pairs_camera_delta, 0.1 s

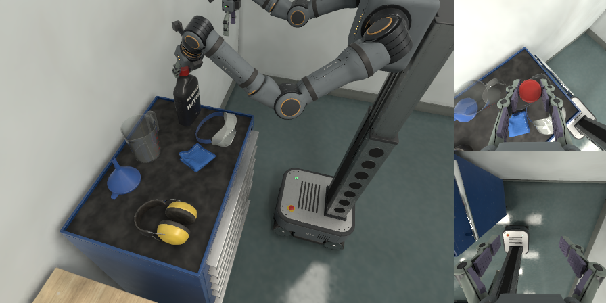R 11 -574 1315, 0 64 77, 29 -74 61, 106. L -150 -275 945, -33 16 93, 81 -46 36, 37. Camera 1789, 0 -64 -77

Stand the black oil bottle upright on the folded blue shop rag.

R: position x=+0 y=+1 z=-1 rotation rx=+0.1 ry=+0.0 rz=+0.0 | L: position x=+8 y=+53 z=-55 rotation rx=-0.4 ry=+4.8 rz=+6.4 grip=-36
